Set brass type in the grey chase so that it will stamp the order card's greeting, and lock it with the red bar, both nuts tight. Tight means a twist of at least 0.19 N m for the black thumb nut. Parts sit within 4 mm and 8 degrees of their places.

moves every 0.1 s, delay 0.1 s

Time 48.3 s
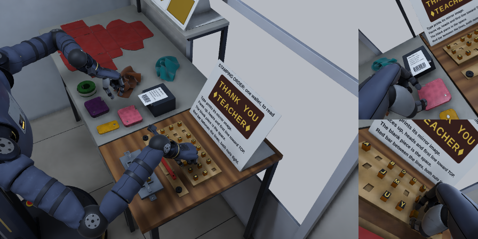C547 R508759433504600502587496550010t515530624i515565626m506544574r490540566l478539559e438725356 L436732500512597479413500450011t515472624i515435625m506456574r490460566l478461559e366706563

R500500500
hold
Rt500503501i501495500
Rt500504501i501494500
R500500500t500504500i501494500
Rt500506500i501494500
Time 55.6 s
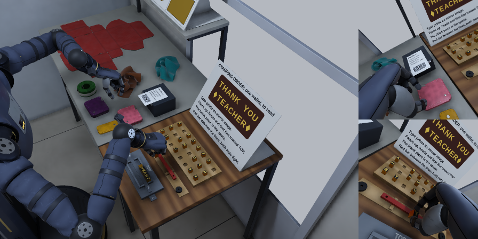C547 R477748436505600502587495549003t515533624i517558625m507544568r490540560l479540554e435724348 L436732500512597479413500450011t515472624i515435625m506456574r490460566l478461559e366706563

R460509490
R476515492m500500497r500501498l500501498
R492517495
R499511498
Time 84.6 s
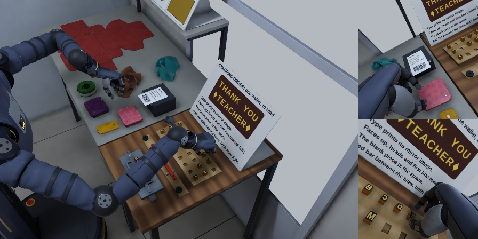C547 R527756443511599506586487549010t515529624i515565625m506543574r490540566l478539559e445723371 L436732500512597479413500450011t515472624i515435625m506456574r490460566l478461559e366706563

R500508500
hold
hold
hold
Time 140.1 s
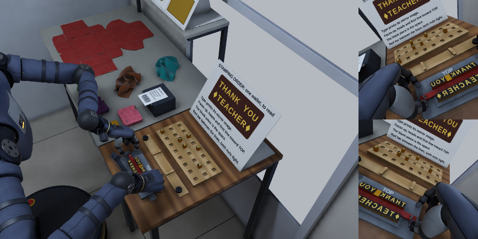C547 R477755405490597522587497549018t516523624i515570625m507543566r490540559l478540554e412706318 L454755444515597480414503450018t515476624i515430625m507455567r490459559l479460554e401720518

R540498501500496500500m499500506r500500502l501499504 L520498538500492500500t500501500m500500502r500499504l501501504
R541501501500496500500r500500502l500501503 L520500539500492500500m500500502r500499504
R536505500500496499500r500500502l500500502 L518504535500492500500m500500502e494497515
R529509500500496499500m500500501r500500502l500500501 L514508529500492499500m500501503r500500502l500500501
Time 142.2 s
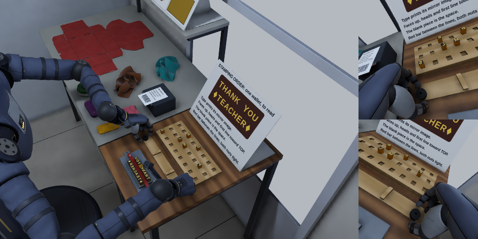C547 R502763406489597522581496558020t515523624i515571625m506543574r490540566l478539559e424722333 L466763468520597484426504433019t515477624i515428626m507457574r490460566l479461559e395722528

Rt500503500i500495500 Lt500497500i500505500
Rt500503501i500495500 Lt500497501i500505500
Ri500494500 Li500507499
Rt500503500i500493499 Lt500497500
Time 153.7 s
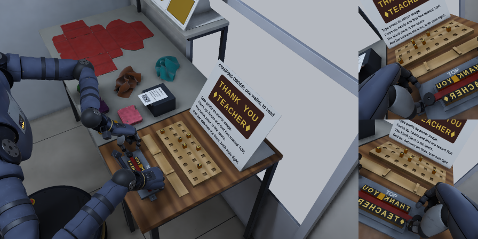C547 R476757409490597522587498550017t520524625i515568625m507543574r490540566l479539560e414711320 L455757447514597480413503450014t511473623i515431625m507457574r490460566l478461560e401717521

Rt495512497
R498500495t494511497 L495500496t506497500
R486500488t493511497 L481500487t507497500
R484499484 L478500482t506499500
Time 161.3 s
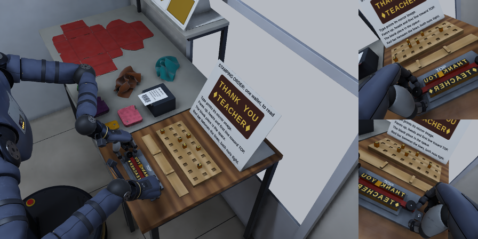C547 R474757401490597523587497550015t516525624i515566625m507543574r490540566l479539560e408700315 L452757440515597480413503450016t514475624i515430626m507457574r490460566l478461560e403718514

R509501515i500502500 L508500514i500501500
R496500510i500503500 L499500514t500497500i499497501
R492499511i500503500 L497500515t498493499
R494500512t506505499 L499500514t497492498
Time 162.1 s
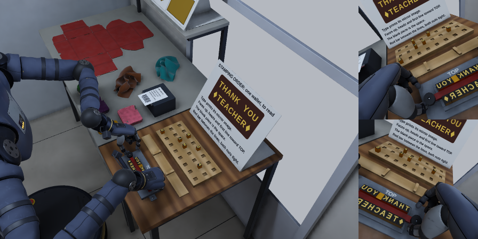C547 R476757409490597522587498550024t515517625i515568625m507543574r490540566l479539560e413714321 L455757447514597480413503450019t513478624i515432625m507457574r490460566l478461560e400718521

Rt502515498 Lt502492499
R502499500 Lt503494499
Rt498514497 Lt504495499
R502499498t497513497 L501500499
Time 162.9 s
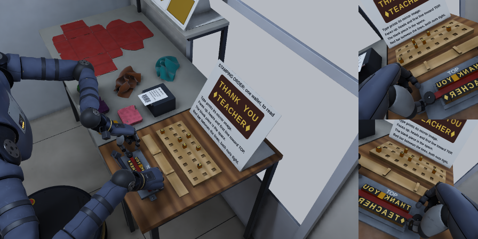C547 R475758408490597523587498550014t520527624i515568625m507543574r490540566l479539560e412713320 L453757447515597480414503450011t514470624i515432625m507457575r490460566l478461560e400718521

R490498484t493506498 L486499485t504502500
R498499488t496499500 L501499489t499504501
R502500489t500492502i500494499 L507500489t498504501
R501500488t502490502i500492499 L505500487i501505499
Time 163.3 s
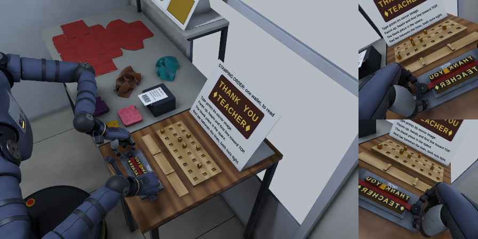C547 R472757403490597523587497550010t513534622i515574626m507543574r490540566l479539560e409702315 L450757442515597480414503449016t517473624i514427626m507457575r490460566l478461560e402718517

Rt502492502i500492499 Lt498502500i501506499
R502500498i501492499 L502499497i502508499
R515500509 L512500506i502510499
R524500517i501496499e516543518 L520500513i502510499
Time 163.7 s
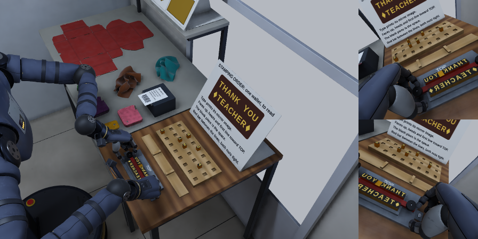C547 R474757401490597522587497550015t515525624i515567625m507543574r490540566l479539560e408700314 L452757439515597480413503450018t515475624i515428626m507457574r490460566l478461560e402718514

R515500514i500501500 L513500514i500503499
R501500508i500503501 L501500513i499498500
R493500507t502504500 L496500514t499493499i499496500
R493500508t504504500 L498500515t497491499i499497501e497497512
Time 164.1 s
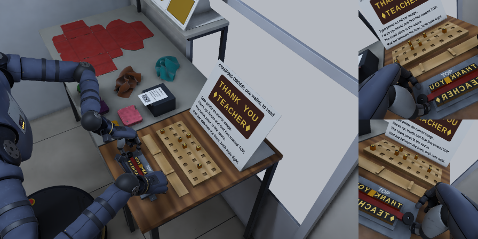C547 R478757405490597522587498550018t511522624i515567625m507543574r490540566l479539560e412711319 L455757444514597480413503450022t518482625i515434625m507457574r490460566l478461560e402717518

Rt506505500 Lt497489498
R496500503t508507500 L498500504t497488498
R487500496t509509500 L485500493t499488498
R479500492t509509499 L476500486t500490499
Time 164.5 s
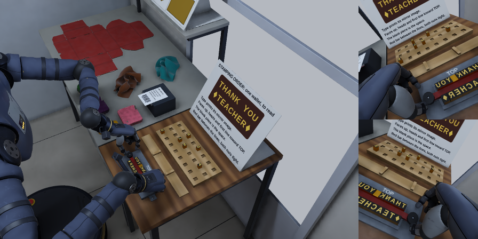C547 R477757406490597522587498550021t510520625i516568626m507543574r490540566l479539560e412711319 L454757447514597480413503450019t513478624i515431626m507457574r490460566l478461560e401717521

R486500491t506507499 L484500488t501499500
R497500491t499499500 L499500493t501504501
R502500489t497497500i500494499 L505501492t501506501
R501500487t496496500i500492498 L505500491i501503499
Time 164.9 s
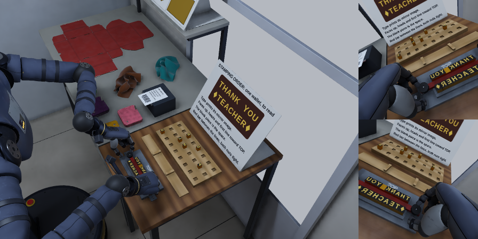C547 R472757403490597523587497550016t518528624i515574626m507543574r490540566l479539560e409702315 L449757443515597480414503449014t514472624i514429626m507457574r490460566l478461560e401719518

R499500490i500492498 L503499493i501504499
R503500497i500491498 L503499497i502506499
R516500508 L512500503i502508499e501494503
R524500516i500494499 L520500509i502508499
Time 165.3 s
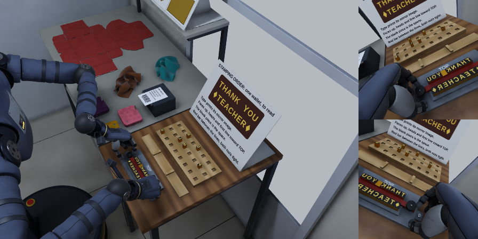C547 R474757401490597522587498550015t515525624i515568625m507543574r490540566l479539560e408699314 L451757441515597480414503450018t515475624i515428626m507457574r490460566l478461560e402719516

R515501514i500501500 L513500511i500504499
R500501509i500503501 L502500511i500499500
R494500507i500504501 L499500513t500493499i499497500
R494500508t503504500 L500501513t498491499i499497501
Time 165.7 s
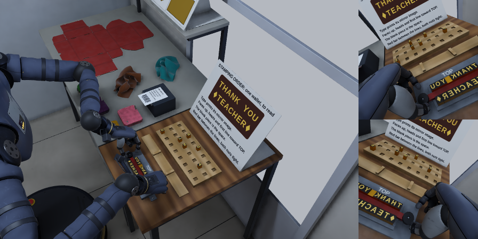C547 R479757405490597522587498550018t512522624i515566624m507543574r490540566l479539560e412712319 L455757444514597480413502450021t517482625i516434625m507457574r490460566l478461560e402717518

R496501507t506504500 L501501510t497490499
R495501504 L498500505t497488498
R485501498t510506500 L485500496t497486498
R478501493t511507500 L476500488t498487498
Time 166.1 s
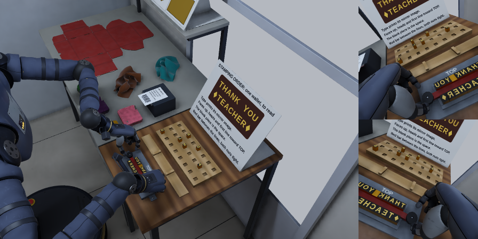C547 R476757406490597522587498550019t511522624i515569625m507543574r490540566l479539560e412712319 L454757446515597480413503450019t515478625i515431626m507457574r490460566l478461560e401717521

R486499491 L485500488t500497500e503501491
R497499490t499500500 L499500492t501504501
R502501488t496498500i500493499 L505500492
R501501488t496497500i501492499 L505500491t501504500i501503499
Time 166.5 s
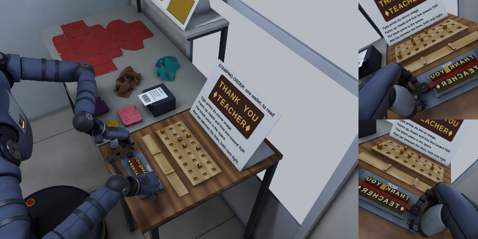C547 R472757403490597523587497550017t518527624i515574626m507543574r490540566l479539560e409703315 L449757443515597480414503449014t514472624i514428626m507457574r490460566l478461560e401718518

R499500492i501492499 L502499493t500502500i501505499
R503500498i501492499 L503499497i502506499
R516500508i500492499 L513499503i502508499
R524500515i500493499 L520499507i502508499
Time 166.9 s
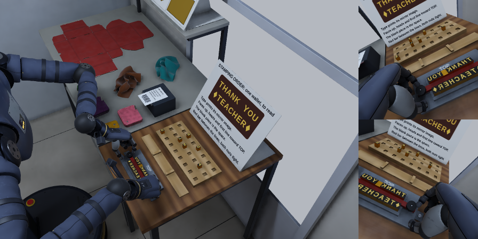C547 R474757401490597522587497550016t516525624i515568625m507543574r490540566l479539560e408700314 L451757441515597480414503450018t515475624i514428626m507457574r490460566l478461560e402718516

R515501513i499500500 L513500510i500504500
R500500509i500503500 L503500512i500499500
R494499508i500504501 L499500513t500493499i499497500
R494501508t503504500 L500501513t499490498
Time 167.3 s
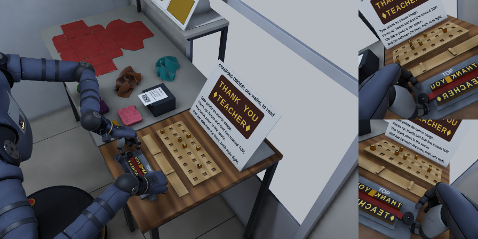C547 R478757405490597522587497550018t511522624i515567625m507543574r490540566l479539560e412712319 L455757444514597480413503450022t516482625i516434625m507457574r490460566l478461560e401717518

L501501509t499489498e498498507
R497501505t508505500 L501500506t499488498e500496504
R498501504t509506500 Lt498486498
Rt511507500 Lt498485498
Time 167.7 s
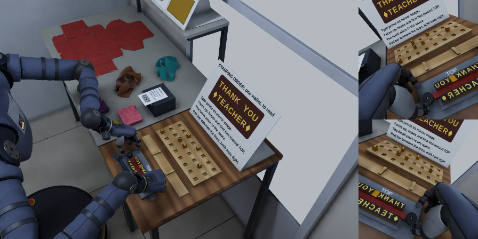C547 R477757406490597522587498550020t509521624i515569626m507543574r490540566l479539560e412713320 L455757446514597480413503450023t516482625i515431625m507457574r490460566l478461560e401717521

Rt511508500 L502500504t498485498
Rt512509499 Lt499485497
Rt511511499 Lt499485497
Rt510513498 Lt500485497
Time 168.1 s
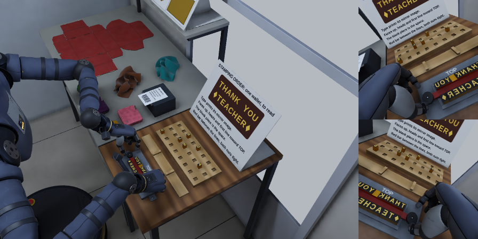C547 R477757406490597522587498550022t514519625i515569626m507543574r490540566l479539560e412713320 L454757446514597480413503450019t514478625i515431625m507457574r490460566l478461560e401717521

Rt508514498 Lt501485497
R498500501t506515498 L499500502t501485497
R493500498t505517497 L492500497t503487497
R493500497500498500500t504516497 L490500493500497500500t504493498
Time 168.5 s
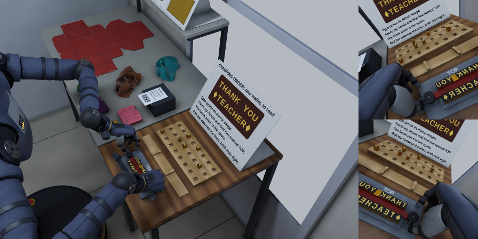C547 R476757406490597522587498550019t518522625i515569626m507543574r490540566l479539560e412712319 L453757447514597480413503450009t512468623i515431625m507457574r490460566l478461560e401717521

R496499498501493500500t503513497 L494500494500493500500t504499500
R499499499501488500500t501509498 L499501496500489500500t503503501
R501500500500485500500t500507498 L501501496500486500500t503507502e506500482
R502500500500484500500t498505498 L502502495500484500500t504509503e509493480
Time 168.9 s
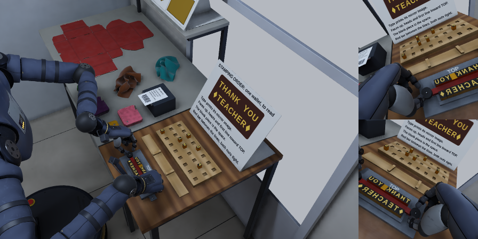C547 R474758405487597521579498561011t520530624i515569626m507543574r490540566l479539560e411709318 L451757445517597482421503439004t513463621i515431625m507457574r490460566l478461560e402719517

R503500500500483500500t497503499 L502502494500483500500t505511503e509492478
R503500500500482500500t496502499 L503502495500483500500t506509502e507495478
R502500500501483500500t495501500 L503501497500483500500t504506501e506493480
R502500500501484499500t494500500 L501501498500485501500t500503500
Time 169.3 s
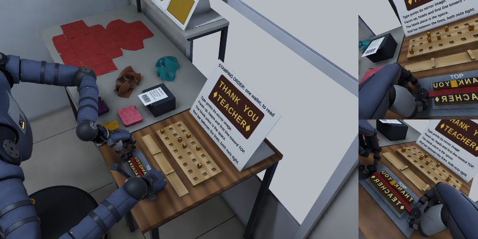C547 R474758405482597516561498579011t520530624i515569626m507543574r490540566l479539560e413714321 L452758443521597487438503422015t518474624i515431625m507457574r490460566l478461560e405716508

R502500501500486499500t494499500 L500500499500487500500t497500500e503498485
R501500500500490500500t494499500 L500501499500490500500
R501500499500495500500t495499499
Rt496499499
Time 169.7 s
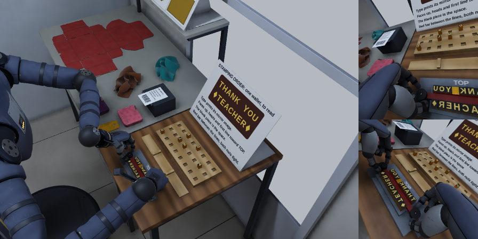C547 R474758405479597514546497589013t514528624i515569626m507543574r490540566l479539560e416718324 L453758442523597490452502412017t516476624i515431625m507457574r490460566l478461560e406715501

Rt500498500
Rt502498501
R499501500t503498501
R499502501 L501500499
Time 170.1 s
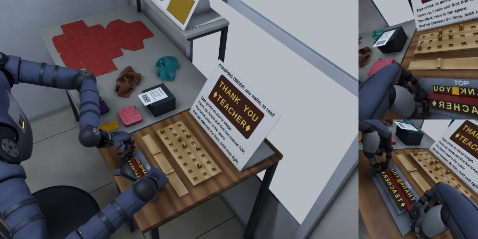C547 R475758405480597513545497589015t514526624i515569626m507543574r490540566l479539560e416718325 L453758442523597490452502412016t515475624i515431625m507457574r490460566l478461560e406715501

hold
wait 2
Rt500505500i500494500 Lt500495500i500503500
hold
Ri500493500 Lt500495500i500503500
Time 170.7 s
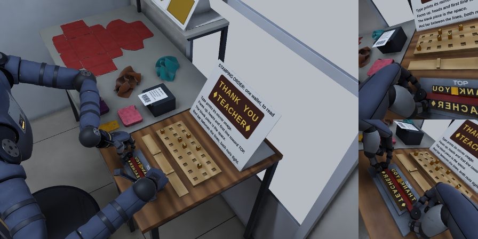C547 R474758406480597513545497589015t515526624i515568626m507543574r490540566l479539560e416718325 L453758442523597490452502412015t515475624i515432625m507457574r490460566l478461560e406715501

Rt500501500i500497499 Lt499500500i500504501
Rt501513496i502485495m500500498r500500499l500501499 Lt500501500
Rt502526491i505473489m500500497r500500497l501500497 L500500501i501505500
Rt504535485i507466483 Lt501491498i501507498
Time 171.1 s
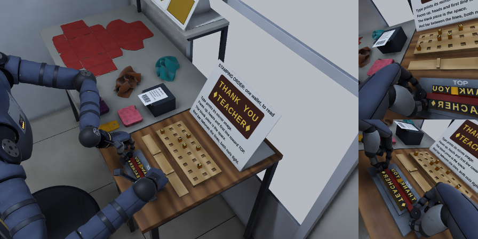C547 R474758406480597513545497589011t515528624i515564626m507543574r490540566l479539560e416718325 L453758442523597490452502412012t515473625i515435626m507457574r490460566l478461560e406715501

Rm500500497r500500497l501500497 Lt502477493i503518493m500500497r500499498l501499498
Rt503531488i506469486m500500497r500500497l501500497 Lt503465486i505529486r500500497
Rt504531487i506468485m500500497 Lt504464484i506531484m500500497l501499497
Rt504533486i506467484m500500497r500500497l500500498 Lm500500497r500500497l501500497
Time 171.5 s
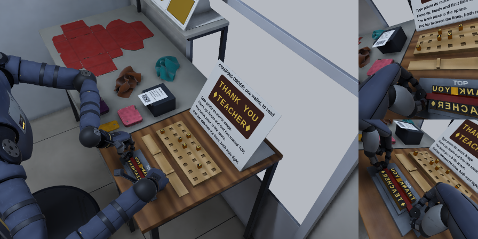C547 R475758405480597513546497589008t515530624i515562625m507544570r491540562l479539556e416718325 L453758442523597490452502412009t514471624i516438625m507456572r490460564l479461558e406715501

Ri507467484m500500497r499500497l500500498 Lt506468487i505528487m500500497r500500497
Rm500500497l500500498 Lt506467486i505530486m500500497l500500498
Lt506465485i506531485m500500497r500500497l500500498
Rt506533486m500500497r500501498l500501498 Lm500500497l500500498
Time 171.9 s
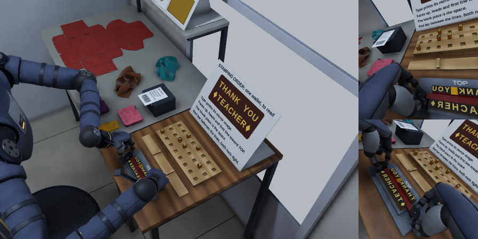C547 R475758405480597513546497589008t514530624i515562625m507544566r490539559l479539553e416718325 L453758442523597490452502412008t514470624i516438625m507456569r490460560l479460555e406715501

R498499501500504500500 L499499501500501500500t506468487i505528487m500500497r500499497l500499498
R498499501500512500500 L499499501500504500500t505476492i503521492m500500497l500499498
R498499501500517500500m500501498r500502499l500501499 L499499501500507500500t505482495i502515495m500500497r500499498l500499498
R498499500500519500500 L499499501500508500500t505478493i503519493r499499498l500499498
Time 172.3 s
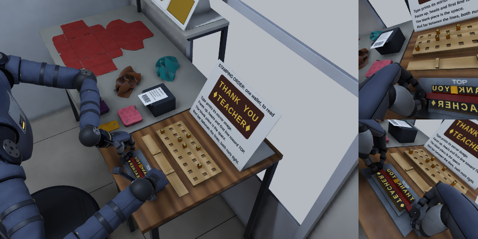C547 R475758405481597516556497583008t513530624i515562625m507544564r490540557l479540552e415716323 L453758442522597489448502414008t515470624i515438625m507456565r490459557l479459552e406715502

R498500501500519500500 L500500501500507500500t504474491i504522491m500499498
R498500501500519500500 L500500501500507499500t504471489i505526489r499498499l500499499
R498500501500517500500t508533485r499501499l500501500 L500499501500507499500t503468487i505528487
R498500501500513500500 L500499501500507500500t502472489i504525489
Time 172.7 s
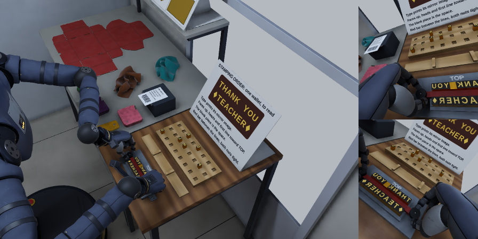C547 R475758405486597520577498564008t512530624i515561625m507545562r490542556l478541551e412711319 L453758442521597487439503421009t517470624i515438625m507455563r490458556l478458551e406714505

R498499502500510500500 L500499501500507500500t501479493i503518493
R499499502501508500500 L500499500500507500500t500482494i500516494
R499500502501508500500t510533485 L500499500500507500500t501478492i500519492
R499500502500508500500 L500499501500508500500t501480493i502518493
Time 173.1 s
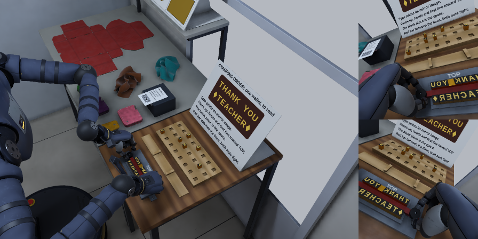C547 R475758405489597522585497552008t511530624i515561625m507545562r490543556l478542551e410709318 L453758442519597485431503428009t517470624i515437625m507455562r490457556l478458551e406713508

R499500502499508500500 L499499502499508500500t501484495i503515495e499495510
R499500502500508500500 L500499501499507500500t500484495i502514495
R499499502500508500500t510533485i506469485 L500499501500507500500t499484495
R499499502500508500500 L500499501500508500500
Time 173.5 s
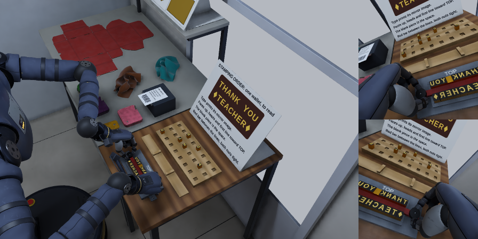C547 R474758405492597523591498542008t513530624i515561625m507545562r490543556l478542551e410709318 L453758442517597483423503436009t518470624i515437625m507455562r490457556l478458551e405712512

R499500503500508500500 L500499501500508500500t498481494i503518494
R499500503500508499500 L500499501500507500500t499477492i504522492
R499499503501508499500 L500499501499507500500t499474490i505525490
R499499503501508500500 L500499501499507500500t499471488i505528488
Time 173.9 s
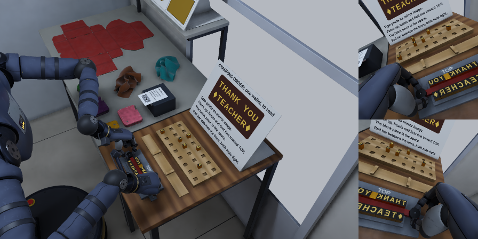C547 R474758405495597523595497530008t513530624i516561625m507545562r490543556l478542551e410711318 L453758442515597481416503445008t518469624i515437625m507455562r490457556l478458551e404711515

R499500503500508500500t511534485i506470485 L500499502500508500500t499468486i506531485
R499500503500508500500 L500499501500508500500t499467485i506532484
R499499504500508500500 L500499501500507500500
R500499504500508500500 L500499502499507500500e498495509
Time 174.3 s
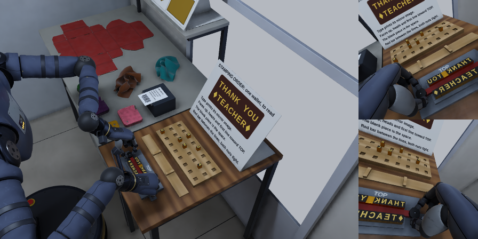C547 R474758405498597524598498519008t514530624i515561625m507545562r490543556l478542551e410713319 L453758442513597480411503455007t518469624i516438625m507455562r490457556l478458551e403711519

R500500504501508500500 L500499502499508500500
R500499504501508500500 L500499501500508500500
R500499504500508499500 L500499501500507500500
R500499504500508499500 L500499502500508500500
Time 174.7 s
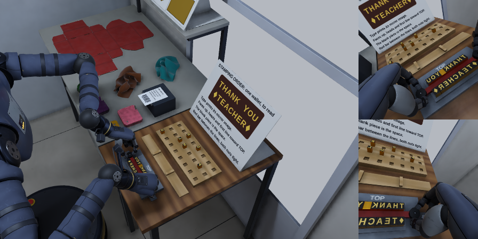C547 R474758405500597524600498508008t513530624i515561625m507545562r490543556l478542551e410716320 L453758442511597478407503464007t519469624i516437625m507455562r490457556l478458551e403709522

R500499504501508500500e504507505 L500499502500508500500
R500499504501508500500 L500499502499508500500
R500499504500508499500 L500499501499508500500t497468485
R500499504500508499500t513534485i506471486 L500499501500507500500
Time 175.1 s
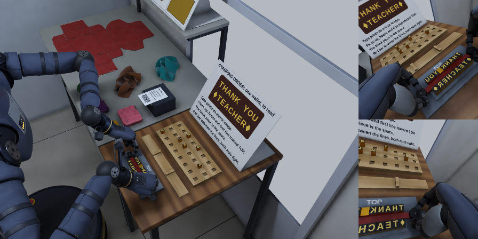C547 R474758405503597524600498495008t512530624i516561625m507545562r490543556l478542551e411719322 L453758442509597477403503476007t520469624i516438625m507455562r490457556l478458551e401709525

R501499504500508500500 L500499501500507500500
R501499504500508500500 L500499501499508500500
R501499504501507499500t515534484 L500499501499507500500
Lt494468486i506533484
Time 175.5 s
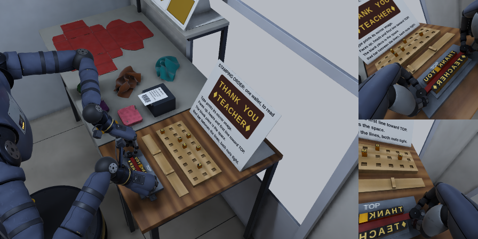C547 R474758405506597523599498484008t510530623i516561625m507545562r490543556l478542551e413723324 L453758442506597476401503486007t520468624i515437625m507455562r490457556l478458551e400708528

Rt517534484
hold
hold
L500499501500503501500
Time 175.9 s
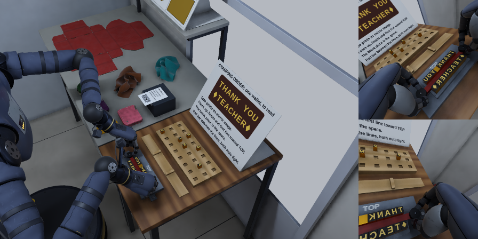C547 R474758405507597523598497483007t510530623i516561625m507545562r490543556l478542551e413724325 L453758442506597476401503487007t520469624i515437625m507455562r490457556l478458551e400708528

Rt518534484 L500499501500505501500e499495504
L500499501500505500500t493468485
L500499501500505500500
hold
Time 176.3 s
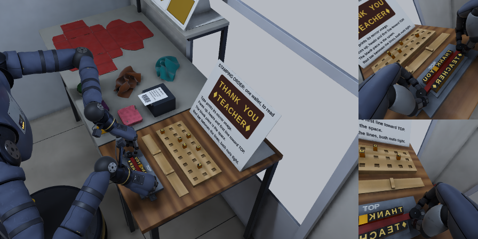C547 R474758405507597523598498483008t511530623i516561625m507545562r490543556l478542551e413723325 L453758442505597476400503492007t520469624i515437625m507455562r490457556l478458551e400707529

hold
hold
Lt491468485i506533483
Rt507535484i506472487
hold
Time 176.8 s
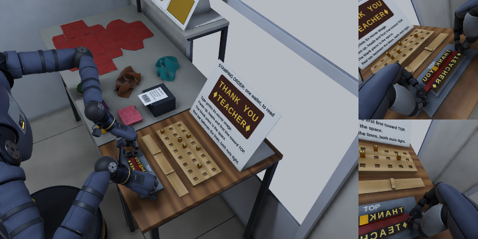C547 R474758405507597524598497483008t520529624i516561625m507545562r490543556l478542551e413724325 L453758442504597476400503494007t520469624i515437625m507455562r490457556l478458551e400707530

hold
Rt504518494i503485495 L499499502499498500500t495483494i503518493
Rt501500500i500499500 L499498501499494500500t501500500i500501500
Rt500499500i500501500 L499499501500493500500t500502500i500499500
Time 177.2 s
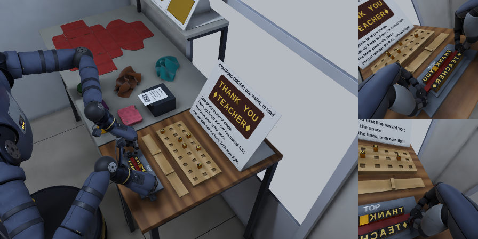C547 R474758405507597524598497483009t520529624i515561625m507545562r490543556l478542551e413724325 L453758442504597476400503492007t519469624i515437625m507455562r490457556l478458551e400707529

Rt501498500i500503500 L500499501500493500500t500503500i500498500
Rt502497500i500504500 L500500500500492500500t499503500i500497500
R500500501500500500500t501497500i500505500m500500502r500499502l500499501 L499500500500492500500t498505500i500495500m500501503r500501502l500501501
R500500500500496500500t499497500m500498507r501497503l501497503 L499500500500492500500t497504500i500497500m500501507r501503503l501503503e504499492
